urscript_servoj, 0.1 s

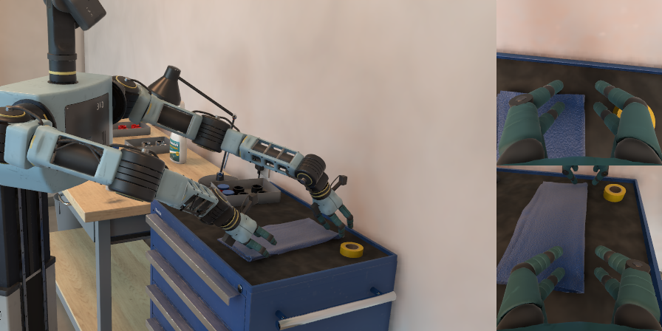R joints 81 -1 -116 78 -147 25 -22, 504 198 46, 43 63 -64, 83 -56 0, 45, tips 19 -30 131, 19 30 131, -19 31 131, -19 -31 131. L joints 63 31 -66 46 -146 68 -18, 676 416 42, 36 43 -83, 77 -64 0, 44, tips 19 30 131, 19 -30 131, -19 -30 131, -19 30 131. Torso joints 857. Camera 852 -1250 707, -25 92 -29, 96 28 5
servoj([1.4135, -0.0174, -2.0304, 1.3574, -2.5728, 0.4367, -0.3851]) # right
rq_move(153) # right
set_thumb([0.019, -0.030, 0.131]) # right
set_index([0.019, 0.030, 0.131]) # right
set_middle([-0.019, 0.031, 0.131]) # right
set_ring([-0.019, -0.031, 0.131]) # right
servoj([1.1034, 0.5457, -1.1456, 0.8114, -2.5446, 1.1782, -0.3187]) # left
rq_move(154) # left
set_thumb([0.019, 0.030, 0.131]) # left
set_index([0.019, -0.030, 0.131]) # left
set_middle([-0.019, -0.030, 0.131]) # left
set_ring([-0.019, 0.030, 0.131]) # left
set_torso([0.857])

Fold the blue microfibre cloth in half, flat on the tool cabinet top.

servoj([1.5236, 0.0484, -2.0032, 1.5171, -2.5031, 0.5016, -0.3886]) # right
set_thumb([0.019, -0.031, 0.131]) # right
set_index([0.019, 0.031, 0.131]) # right
set_ring([-0.019, -0.030, 0.131]) # right
servoj([1.1297, 0.6362, -1.1316, 1.0136, -2.5251, 1.3166, -0.2908]) # left
rq_move(153) # left
set_index([0.019, -0.031, 0.131]) # left
set_ring([-0.019, 0.031, 0.131]) # left
